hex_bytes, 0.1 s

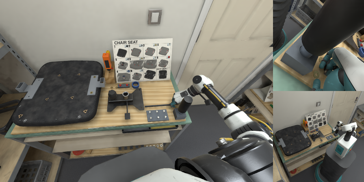R 269 662 399, -2 100 0, -99 -2 -12, 15, tips 17 26 106, 17 69 108, 7 44 74, -10 40 66, -22 39 60. Base. Head -20 50. Camera 677, 0 78 63, 100 0 0

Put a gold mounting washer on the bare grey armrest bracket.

7FB80180C800800800D78800800800800800800800800800800800800800800800800800800800800
